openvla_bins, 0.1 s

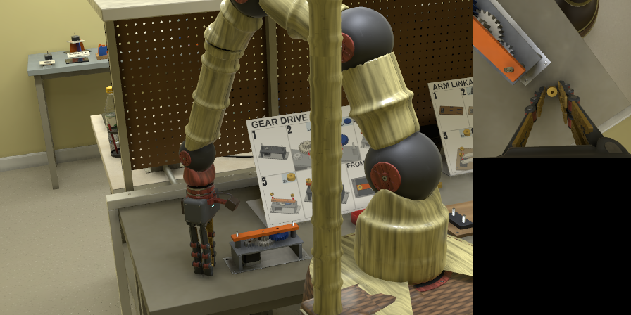R -70 250 1511, 6 94 34, -38 34 -86, 30. Base. Camera 783, -5 -93 -35

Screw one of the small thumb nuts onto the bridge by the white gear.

128 128 128 128 128 128 25 128 128 128
